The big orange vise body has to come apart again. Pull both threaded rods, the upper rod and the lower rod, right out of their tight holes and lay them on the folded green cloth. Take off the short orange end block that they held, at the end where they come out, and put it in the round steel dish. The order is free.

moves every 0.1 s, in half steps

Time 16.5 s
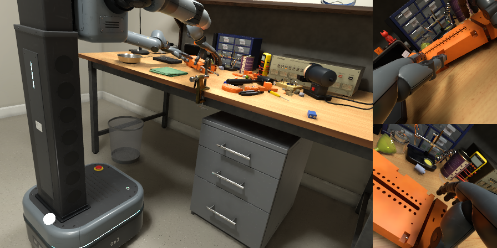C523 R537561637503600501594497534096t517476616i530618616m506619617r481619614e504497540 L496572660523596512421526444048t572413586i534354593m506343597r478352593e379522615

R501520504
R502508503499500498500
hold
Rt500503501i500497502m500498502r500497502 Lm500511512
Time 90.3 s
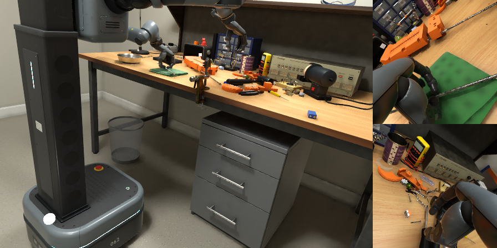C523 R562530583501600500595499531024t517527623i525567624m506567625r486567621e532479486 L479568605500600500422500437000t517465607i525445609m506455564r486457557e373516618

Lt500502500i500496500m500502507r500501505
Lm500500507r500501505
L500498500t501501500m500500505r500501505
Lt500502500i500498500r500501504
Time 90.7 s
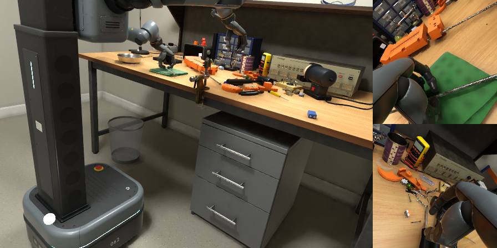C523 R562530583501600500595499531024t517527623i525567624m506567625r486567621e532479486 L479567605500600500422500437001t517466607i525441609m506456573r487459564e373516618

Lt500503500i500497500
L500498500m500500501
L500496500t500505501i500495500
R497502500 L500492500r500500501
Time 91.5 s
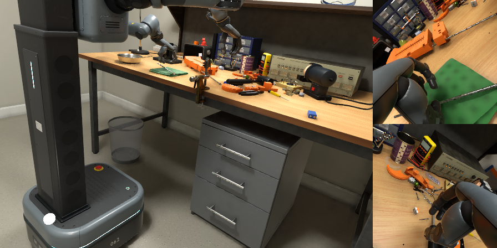C523 R555535586500600500594500533024t517527623i525567624m506567625r486567621e532481488 L480559605500600500422500437010t517472608i526435609m506456575r487459567e374512620

R440544527500496500500 L538458524504504495500
R443542527500496500500 L561478535509506488500
R446546525500494500500 L575492544510508487500
R454550522500496500500 L577500547510508487500e544500495
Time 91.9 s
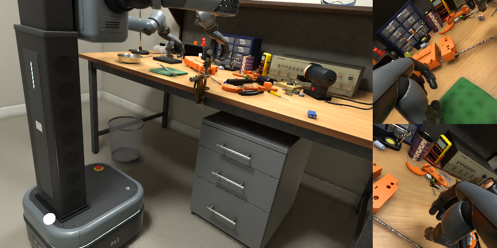C523 R543545592500600500593500536024t517527623i525567624m506567625r486567621e531486495 L492553613506600505420508440010t517472608i526435609m506456575r487459567e381511620

R466552515 L579502546509508486500e545500494
R480550507 L579504546509508486500e546504491
R491548502 L575504547509506486500e543506488
R498540501 L568502541509506486500e542506486
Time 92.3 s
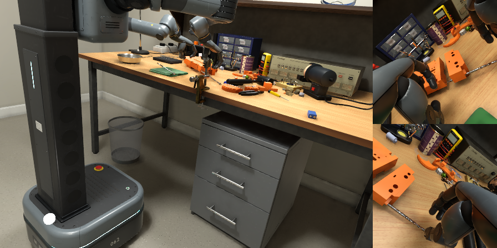C523 R538556594500600500593501537024t517527623i525567624m506567625r486567621e530491498 L510553623516598511418519446010t517472608i526435609m506456575r487459567e391511618

R502522499 L553504531507506490500e533504488
R499508498 L536502521507504492500
L518500511
L504502502500500497500
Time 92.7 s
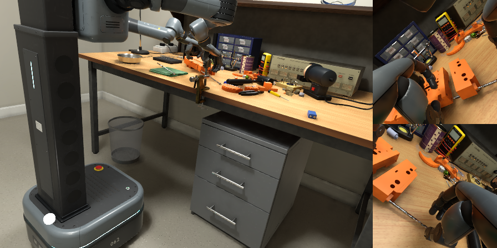C523 R538559594500600500593500537024t517527623i525567624m506567625r486567621e530492499 L518554628521597514418525449010t517472608i526435609m506456575r487459567e397511616

L498500501
L498500501
hold
hold
Lt503499501i500496502m500500501
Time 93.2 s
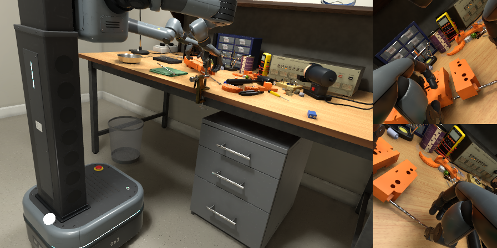C523 R538559594500600500593500537024t517527623i525567624m506567625r486567621e530492499 L518554628522597514418526449010t517472608i526435609m506456575r487459567e396511616

Lt518491504i502477509m500497517r500501507
Lt539474500i505446504m500472544r500492532
Lt547457487i507431485m500422543r497452552
Lt532450475i506448476m500397507r492402524
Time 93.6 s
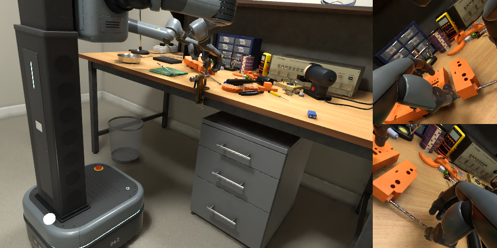C523 R538559594500600500593500537024t517527623i525567624m506567625r486567621e530492499 L518554628522597514418526449030t557450609i531380614m506426622r487449604e396511616

Lt513465478i503477482m500422480r491404491
Lt502484489i501492490m500463474r495447478
Lt499494496m500488487r498484485
Lt500496498r499494493
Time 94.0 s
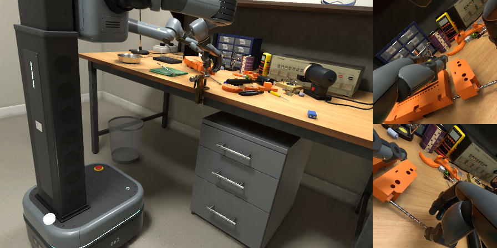C523 R538559594500600500593500537024t517527623i525567624m506567625r486567621e530492499 L518554628522597514418526449048t572416588i533357596m506346601r478357598e396511616

L500510500
L498528501
L498546501
L501556502
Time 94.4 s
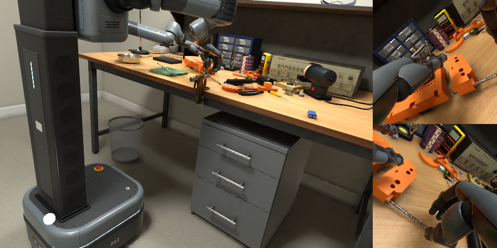C523 R538559594500600500593500537024t517527623i525567624m506567625r486567621e530492499 L518559628522597514418526449046t571413587i533356595m506344597r478352593e397514615

L498556501
L498550501
L499540498e504514492
L499534498
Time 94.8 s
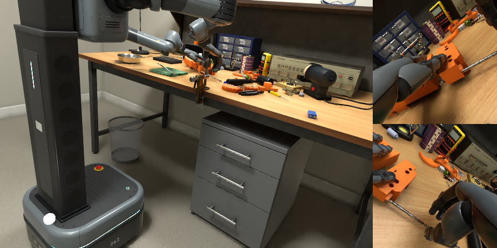C523 R538559594500600500593500537024t517527623i525567624m506567625r486567621e530492499 L519569628523596514418526449045t570411586i533356595m506344597r478352593e397519612

L496532501t498500500
Lt500502501
hold
Lt504505503
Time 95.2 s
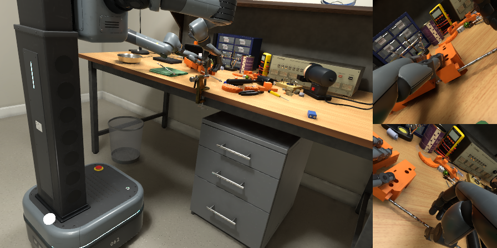C523 R538559594500600500593500537024t517527623i525567624m506567625r486567621e530492498 L519570628526596513419529449043t568409583i533356595m506344597r478352593e396520612

hold
R502510503t500501500r500498500 L496522505
R502524506500498500500t501507499i500497500m500498500 Lt504506504
R502534506t500501500i500499500m500499500r500497500
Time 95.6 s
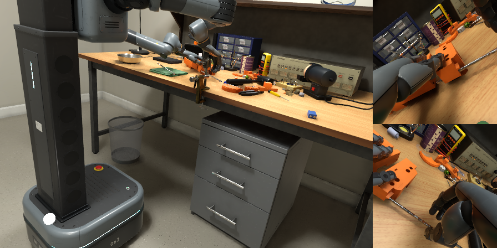C523 R538561594500600500593500538021t517529623i525566624m506567625r486566621e530493499 L519570628526596513419529449043t569410584i533356595m506344597r478352593e396520612

R503534508t500505499i500498499m500498499 Lt504506505
R502524506t500499500i500499500m500498500r500499500 Lt504506505
Rt500504499i500498500 Lt504507505
Rt501509497i500495499m500497499 Lt506509506
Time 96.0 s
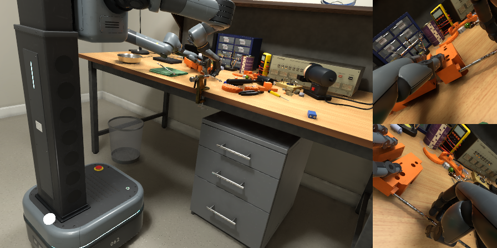C523 R538566595500600500593500538016t517531623i525564624m506564624r486564621e530495500 L519570628526596513419529449044t569410585i534356595m506344597r478352593e396520612

R504504502t501515495i499492497m500496498
Rt500499502i500498501m500496501r500495500 Lt507510506
Rt499490503m500498501 Lt506509505
Ri501506502m500497501r500494500
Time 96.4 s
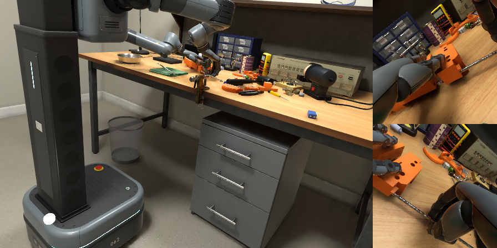C523 R538566595500600500593500538009t517535623i525561624m506560625r486561621e530495500 L519570628526596512419529449045t569411586i534356595m506344597r478352593e396520612

Rm500495500r500494500 Lt506509505
Rm500495500r500494500 Lt507511505
Rm500495500r500499500 Lt508511505
R501502502t501507499i500495499m500499499r500498499
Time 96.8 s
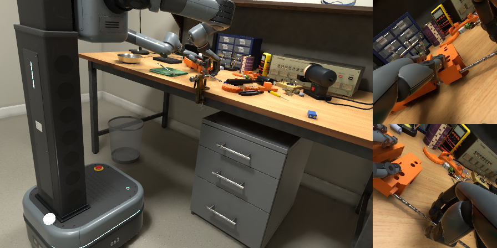C523 R538566595500600500593500538015t516529623i525565625m506556625r487555621e530495500 L519570628527596512419529449046t569412586i534356595m506344597r478352593e396520612

Rt501514497i499491498m500498498
Rt502519494i499489496m500497497r500497499
Ri499493497
Ri500495499m500494498r500497499
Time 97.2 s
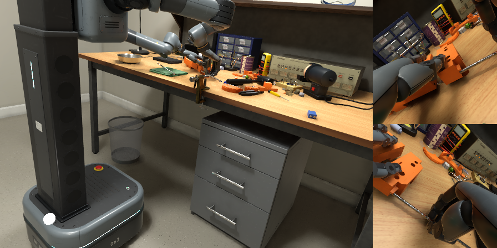C523 R538566595500600500593500538001t517538622i524556622m506556624r487555621e530495500 L519570628527596512419529449046t569412586i534355595m506344597r478352593e396520612

Rr500496498
Rt501511497
Rt501512496i500495498m500493497 Lt508510505
Rt502513496r500498499
Rm500493497
Lt507509505
hold
R502504503
R504506505
Lt508509505
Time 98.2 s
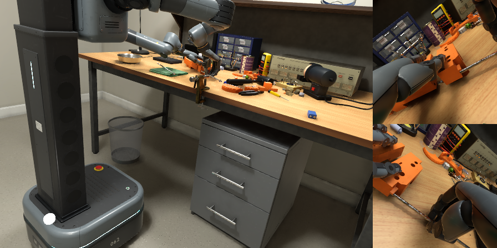C523 R538566595500600500593500538001t517538622i524555623m506555624r487554620e530495500 L519570628526596512419529448046t569412586i534355594m506344597r478352593e396520612

hold
Lt509511505
hold
Lt509512505
R497504502500508500500
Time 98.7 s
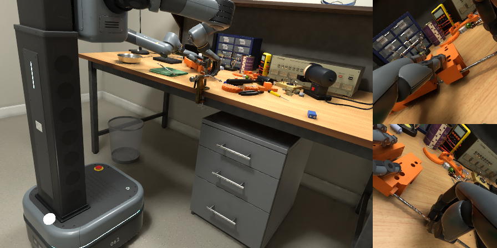C523 R538566595500600500593500538001t517538622i524555623m506555624r487554620e529495500 L519570628526596512419529448046t570412586i534355594m506344597r478352593e396520612

R488504501500516500500 Lt510513505
R483504500498518501500
R484504502498518501500
R491504502500514500500
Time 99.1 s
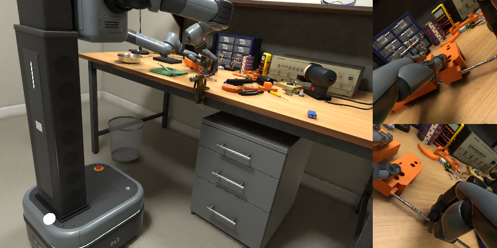C523 R535566595500600500596500527001t517538622i524555623m506555625r487555620e529496503 L519570628526596512420529448047t571413586i534355594m506344597r478352593e396520612

R497504502500506500500
hold
Lt508511505
hold
R504506495 Lt508510505
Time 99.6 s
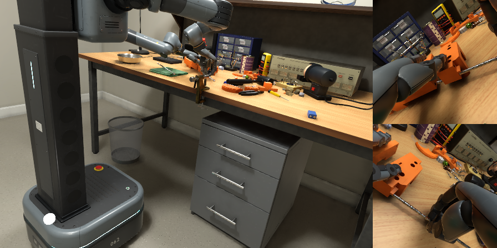C523 R534566595500600500597500524001t517538622i524555623m506555625r487555620e528496504 L519570628527596512420529448047t571413586i534355594m506344597r478352593e396520612

R506506485
R511506474
R514506465
R515506459 L494528502
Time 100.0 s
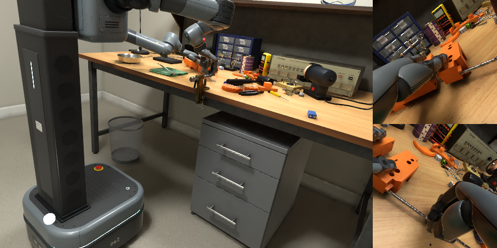C523 R535566591500600501597500525001t518538622i524555623m506555625r487554620e530495500 L519570628527596512420529448048t573414586i534355594m506344597r478352593e396520612

R516508458 Lt505509505
R518508457 L495528504
R517508455t500514495i500496499m500492496r500499500
R515508459 Lt502506505
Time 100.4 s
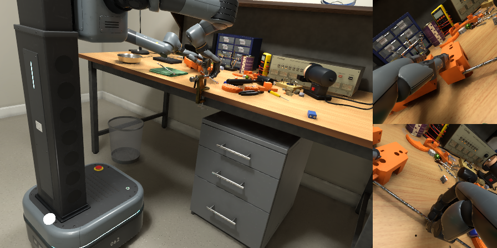C523 R537566582500600501597500525001t519538622i524555623m506555625r487555620e531493492 L519570628527596512419529449050t575415586i534355594m506344597r478352593e396520612

R513508463 Lt501506505
R510504480 Lt501506505
R506502495i500494498m500491496r500499500 Lt503508505
Lt501506505
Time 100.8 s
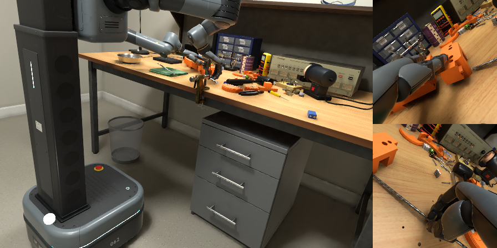C523 R539566577500600500597500524000t518539622i524556623m506554624r487554620e532492487 L519569627527596512419529449049t573415587i534355594m506344597r478352593e396520612

L496530505t503507505
Rt500513495m500492496r500499499 L495530506t501505505
Lt501505504
R501496502498494501500t499512496m500493496r500499500 L493520508
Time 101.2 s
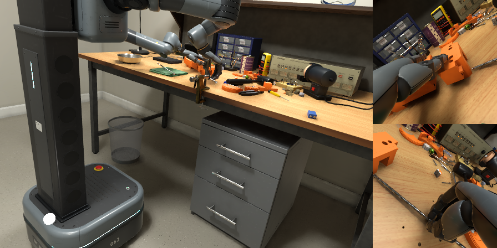C523 R539567577500600500597500524000t518539622i524556623m506554625r487553620e532492487 L519569627527596512419529449049t573414587i534355594m506344597r478352593e396520612

R500482497498480501500t499511496i500494498r500501500 L492498509
R501470494500472500500t499510497m500493497 L491470512t500504504
R494468495501470502500i500496499r500500501 L490436510
R481474504501476502500t500510497m500494497r500501500 L478416511t499497499e480452530
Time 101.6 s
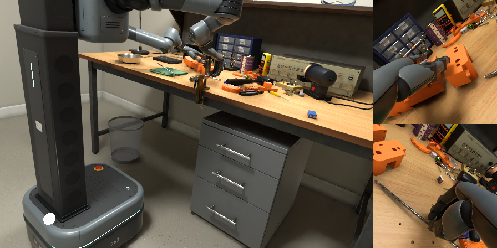C523 R538561576500600500591501541000t516542621i524553623m506550623r487553620e532488481 L517563629523596513418526449053t573419591i534355594m506344597r478352593e395516615

R463482517500488500500t502507498i500497500m500498500r500499500 L450428520502498503500t498495496e454456532
R449490533i500497499 L428450531500496503500t498495496e431468529
R438496541t500498502i500500501m500501501r500498501 L416470538498494501500e418480521
R433500545500500500500t500499502i500498501 L409484538498494501500e415480516
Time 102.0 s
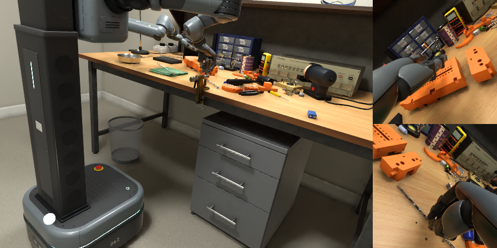C523 R528559582500600500589501546000t517542622i524554624m506551624r487553621e532489488 L503551635522597514420526447048t571414587i534355594m506344597r478352593e381509621

R433498545 L407486536498494501500e413476510
R432498543t500501500i500499500m500499500 L406486535498494501500e414474504
R431498544t501508497i500496498m500497499 L407486536498494501500e414472499
R433500545t502513495i499493497m500496498 L407488536500494503500e416466495
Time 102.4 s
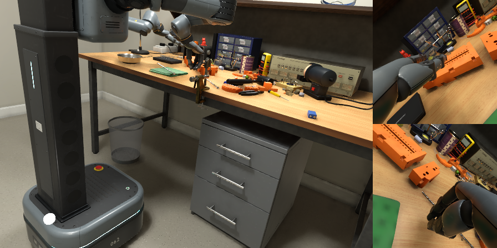C523 R513558592499600500589501546000t517542623i524553625m506551624r487552621e530492501 L483548643521597515422525443047t571413586i534355594m506344597r478352593e362504622

R435498546 L407486536e417462489
R438500544 L409486535498496501500e421458484
R444502542 L407484536500494500500e422454478
R451502541 L409486535500494500500e429450475
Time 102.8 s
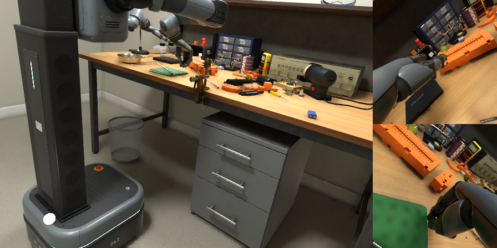C523 R500558602500600500589501546000t517543623i524553624m506550624r487552621e524495515 L463545651520597516424525440047t571413586i534355594m506344597r478352593e344495618

R452504543 L415484533498494501500
R457506542 L429488528
R463510535 L447492522500496503500
R474514525 L466494515
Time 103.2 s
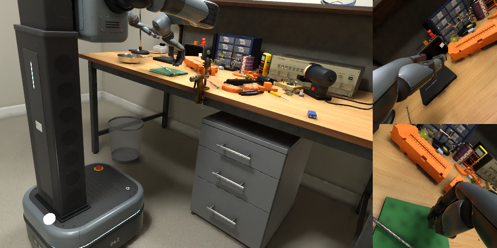C523 R490560611500600499589501546000t517543623i524553624m506550624r487552621e518497526 L447542658519597516426524437047t571413586i534355594m506344597r478352593e333485613

R485520514
R495520506 L497500500500500500500
L502500499
hold
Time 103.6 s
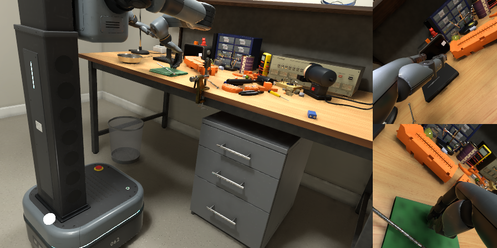C523 R488563613499600500589501546000t517543623i524553624m506550624r487552621e515499528 L445542658518597516426524437047t571413586i534355594m506344597r478352593e332484612

hold
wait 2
R499498498
hold
R499498498
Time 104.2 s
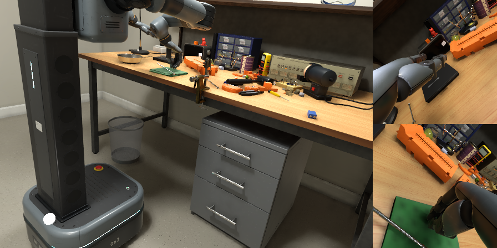C523 R488563612499600500589501546000t517543623i524553624m506550624r487552621e516499528 L445542658518597516426524437047t571413586i534355594m506344597r478352593e332484612

hold
hold
R502478499
R506458495t503518492i499489495m500495497
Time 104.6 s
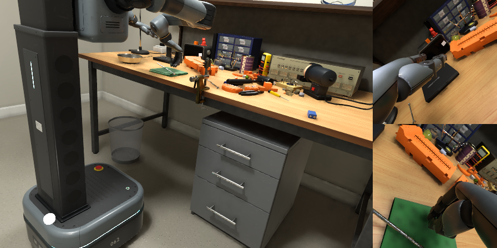C523 R488560612500600500589500546000t517543623i524553624m506550624r487552621e516498528 L445542658518597516426524437047t571413586i534355594m506344597r478352593e332484612

R521450484500504500500t504528486i499484492m500492496
R537458470500506500500t504528486i499483492
R559478456500510500500t505527486m500492496
R574498445500512500500
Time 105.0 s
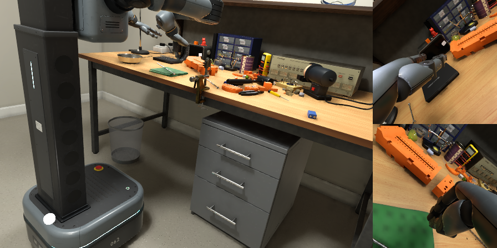C523 R498553605500600500591500541000t516546622i524553624m506551624r487552621e522493521 L445542658518597516426524437047t571413586i534355594m506344597r478352593e332484612

R576510441500514500500
R576512441499514498500
R577512440497514500500e526498431
R577510443498514501500
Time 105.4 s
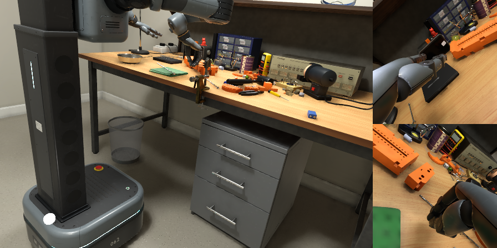C523 R515555592500600500595500531000t516546622i524553624m506551624r487552621e528492506 L445542658518597516426524437047t571413586i534355594m506344597r478352593e332484612

R579510442500514500500
R576510441500514500500
R573510443500512500500
R567508450499512498500
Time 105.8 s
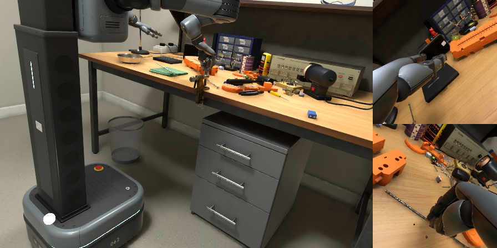C523 R532557579500600500598500522000t516546622i524553624m506551624r487552621e532489491 L445542658518597516426524437047t571413586i534355594m506344597r478352593e332484612

R553506461499510498500
R534506472500506500500
R518502487
hold
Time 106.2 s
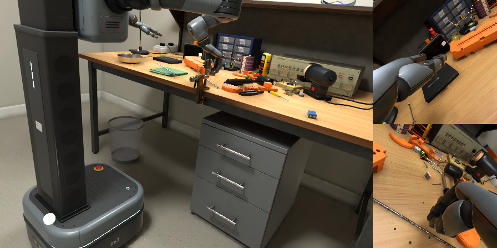C523 R538558574500600500598500518000t516546622i524553624m506551624r487552621e532488485 L445542658518597516426524437047t571413586i534355594m506344597r478352593e332484612

hold
hold
Rt503518492i499486494
Rt502508497i500503501m500489490r500497497
Rt500483504i502522504m500487474r501486483
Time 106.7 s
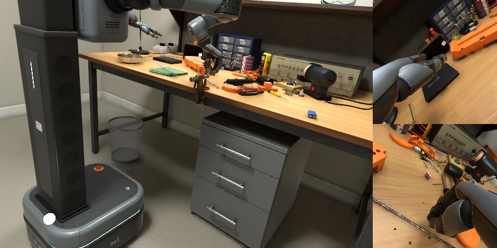C523 R538558574500600500598500518000t516545622i524554625m506550623r487551620e532488485 L445542658518597516426524437047t571413586i534355594m506344597r478352593e332484612

Rt499459503i504539502m500490459r501484463
Rt499450501i504540499m500498460r500493455
Rt500462497i503529496m500504479r499503466
Rt501477496i502516496
